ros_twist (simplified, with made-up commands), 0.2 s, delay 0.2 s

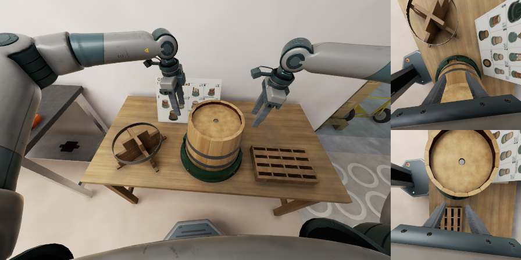R 524 -287 341, 4 10 -99, 96 -27 1, 61. L 611 23 342, -2 -10 -100, 96 -27 1, 60. Base. Head -5 52. Camera 131 -9 786, 62 -5 -79, -8 -100 0

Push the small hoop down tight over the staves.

right_twist: {linear: {x: -0.049, y: 0.347, z: 0.008}, angular: {x: -0.05, y: 0.04, z: -0.58}}
right_gripper: {position: 0.061}
left_twist: {linear: {x: 0.110, y: 0.260, z: 0.002}, angular: {x: 0.05, y: -0.01, z: -0.57}}
left_gripper: {position: 0.060}
cmd_vel: {linear: {x: 0.000, y: 0.000}, angular: {z: 0.00}}
head: {pan: 0.00, tilt: 0.00}
